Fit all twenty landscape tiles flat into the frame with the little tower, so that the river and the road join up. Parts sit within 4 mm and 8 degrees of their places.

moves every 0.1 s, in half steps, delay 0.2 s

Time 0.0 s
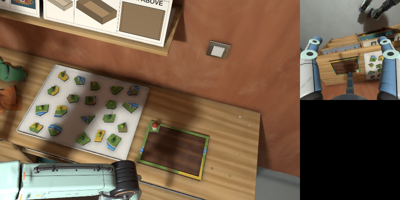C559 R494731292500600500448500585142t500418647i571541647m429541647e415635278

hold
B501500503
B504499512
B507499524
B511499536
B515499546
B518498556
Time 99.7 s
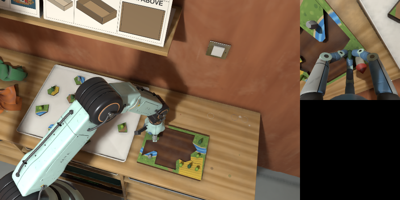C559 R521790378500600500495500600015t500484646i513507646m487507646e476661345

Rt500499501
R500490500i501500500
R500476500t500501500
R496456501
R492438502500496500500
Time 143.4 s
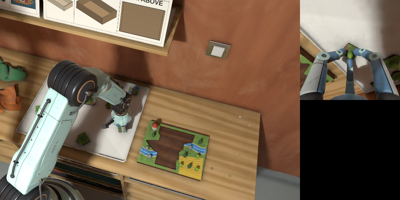C559 R484793389500600500478500598021t500481647i516509647m484509647e457655354

Rt500506500i494497500m505498500
Rt500502499i497499498m502499499
Rt500509495i487493492m511494493
Rt500516490i478487484m521488485
Rt500521487i474484480m526485481
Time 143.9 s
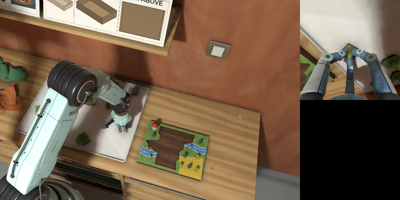C559 R484793389500600500478500598013t500486647i512507648m487507647e457655354

hold
Rt500514492i481488487m519489488
Rt500513493i482489488m518490489
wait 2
R500492500
R500480500500502500500
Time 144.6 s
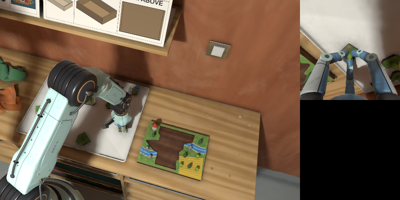C559 R484793389500600500478500598010t500487646i510506646m488507646e457655354

R500468500500514500500
R500460500500528500500
R501452498500536500500
R505448495500538500500
R515452488500536500500
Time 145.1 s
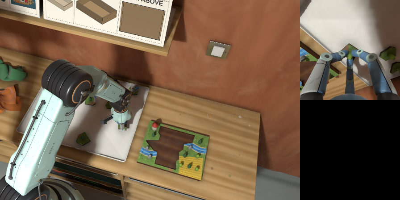C559 R484784389500600500496500600010t500487646i510506646m488507646e454649350

R527458478498536501500
R536470472498538501500
R541482468500538500500
R543490467500536500500
R544494465500536500500
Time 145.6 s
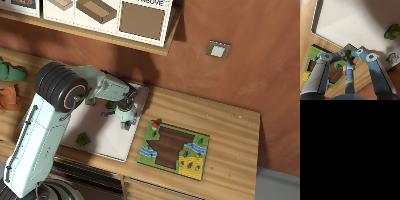C559 R492774382500600500531500595010t500487646i510506646m488507646e455644342

R546498464500538500500
R546500463500538500500
R546502463498536499500
R546500464498536499500
R544500465500536500500
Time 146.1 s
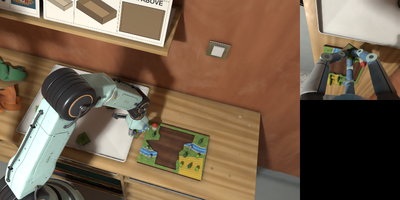C559 R504774372500600500562500579010t500487646i510506646m488507646e461644338

R544500465500536500500
R544500463499536498500
R544500465499536498500
R546500464500538500500
R546500463500538500500
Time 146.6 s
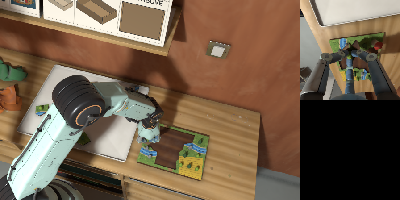C559 R516773362500600500585500553010t500487646i510506646m488507646e467645333

R544500465499536498500
R544502465499536498500
R544504463500536500500
R544504465500536500500
R544510465498538501500
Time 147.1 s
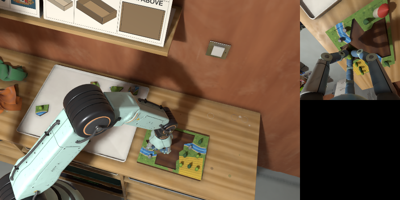C559 R528774352500600500598500521010t500487646i510506646m488507646e474648328

R540516466498536501500
R536516472499536498500
R527514478499536498500
R520510484499532498500
R514508490500526500500
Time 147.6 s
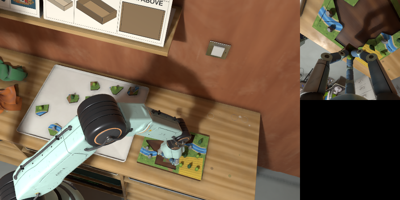C559 R538777344500600500599500486010t500487646i510506646m488507646e481653324

R507504496500516500500
hold
hold
hold
hold
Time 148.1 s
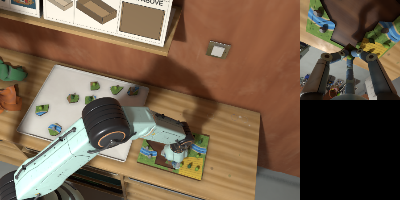C559 R540778343500600500596500473010t500487646i510506646m488507646e482654324

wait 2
R501510502500496500500
R501524504500490500500
R502534506500488500500
R501536504500490500500
R501532502m519489488
